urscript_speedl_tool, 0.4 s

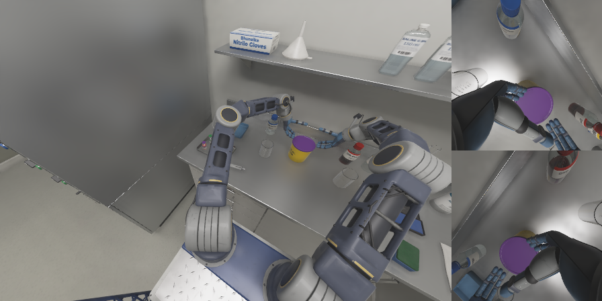R 497 554 572, -72 32 62, 33 94 -11, 81, tips 13 -11 103, 18 89 104, 4 90 105, -11 90 102. L 405 555 630, 90 32 -31, 26 -94 -23, 81, tips 13 11 103, 18 -89 104, 4 -89 105, -11 -90 102. Camera 744, 0 76 65, 100 0 0

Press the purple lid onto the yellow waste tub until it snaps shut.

speedl(in_tool([-0.003, -0.006, 0.023, 0.03, 0.01, 0.00]), a=5) # right
rq_move(0) # right
set_thumb([0.000, 0.000, 0.000]) # right
set_index([0.000, 0.000, 0.000]) # right
set_middle([0.000, 0.000, 0.000]) # right
set_ring([0.000, 0.000, 0.000]) # right
speedl(in_tool([-0.004, 0.006, 0.022, -0.04, -0.02, -0.01]), a=5) # left
rq_move(0) # left
set_thumb([0.000, 0.000, 0.000]) # left
set_index([0.000, 0.000, 0.000]) # left
set_middle([0.000, 0.000, 0.000]) # left
set_ring([0.000, 0.000, 0.000]) # left
